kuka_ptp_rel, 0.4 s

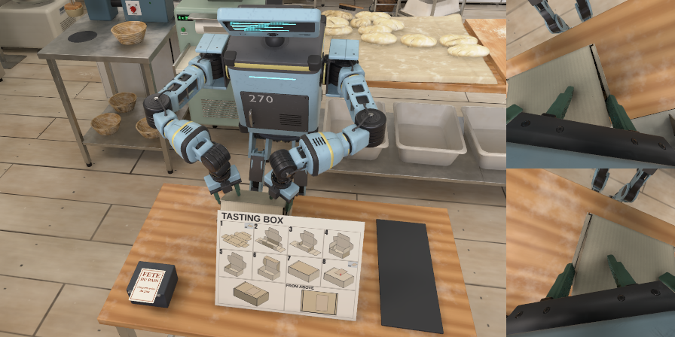R joints 105 24 -94 84 -82 87 -154, 495 -100 131, -21 7 -98, -52 84 17, 61. L joints 105 22 -94 82 99 -86 27, 495 81 131, -21 -7 -97, 52 84 -18, 61. Torso joints 461. Base. Camera 1533 234 1164, -75 -17 -64, -19 98 -4

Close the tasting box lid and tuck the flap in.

R: PTP_REL {A1 2.72, A2 1.34, A3 1.23, A4 2.38, A5 1.43, A6 2.49, A7 3.97}
R: GRIP(38.8)
L: PTP_REL {A1 0.02, A2 0.01, A3 0.00, A4 0.12, A5 -0.02, A6 0.01, A7 0.11}
L: GRIP(61.0)
